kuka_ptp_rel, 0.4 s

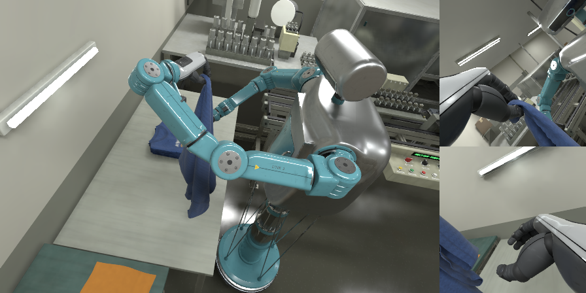R joints 42 54 -76 95 22 4 108, 475 -136 390, 6 89 -45, 100 -5 4, 42, tips 15 19 124, 21 75 125, 4 76 125. L joints 90 10 -41 47 135 -101 -57, 431 22 811, -34 -57 -75, 38 64 -67, 0, tips 16 -39 125, 20 -51 125, 6 -48 126. Torso joints 623. Base. Camera 342 680 1219, 1 -69 -73, -98 -15 13

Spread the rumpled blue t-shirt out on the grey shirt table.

R: PTP_REL {A1 -26.24, A2 -14.18, A3 29.02, A4 12.48, A5 -15.00, A6 -23.59, A7 -0.72}
R: GRIP(42.4)
R: SET_thumb({thumb_x -1.0, thumb_y -8.6, thumb_z 2.0})
R: SET_index({index_x 0.0, index_y 4.5, index_z 1.0})
R: SET_middle({middle_x 0.0, middle_y 1.5, middle_z 1.0})
L: PTP_REL {A1 0.19, A2 -0.14, A3 -0.02, A4 -0.37, A5 -0.01, A6 -0.11, A7 -0.07}
